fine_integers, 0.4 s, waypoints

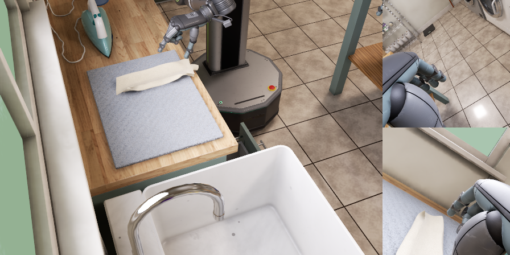R 547 -513 967, 11 -51 -86, 2 -86 51, 64, tips 18 0 148, 18 112 149, 8 52 89, -12 48 79, -25 46 71. L 729 266 1005, 0 0 -100, -100 0 0, 114, tips 18 13 147, 25 -124 148, 5 -124 149, -15 -125 145, -33 -123 122. Camera 1721 -848 1879, -64 21 -73, 34 94 -3
54746,-51251,96731,26031,619,1441,6425,1763,-8,14807,1781,11183,14931,771,5210,8881,-1163,4755,7882,-2513,4615,7063,72893,26644,100526,22202,-22205,-27,11420,1789,1258,14702,2509,-12407,14843,479,-12448,14911,-1495,-12533,14464,-3345,-12295,12239

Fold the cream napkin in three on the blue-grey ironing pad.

52498,-55651,95769,29488,916,2681,8230,1762,-1308,14713,1773,12399,14832,769,5203,8883,-1176,4764,7814,-2482,4604,7055,72862,26669,100539,22215,-22217,-30,11420,1789,1258,14702,2510,-12407,14843,479,-12447,14911,-1495,-12533,14464,-3344,-12294,12240
